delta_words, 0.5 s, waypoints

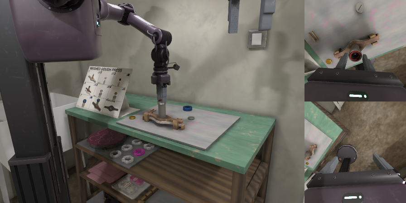R 204 -23 475, 0 100 0, 13 0 -99, 110. L 35 268 983, 0 100 0, 36 0 -93, 46. Camera 1253, -1 27 96, 100 4 0

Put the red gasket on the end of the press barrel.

R right 0 tipaway 0 L right 1 up 1 away 1 cw 38 close 11
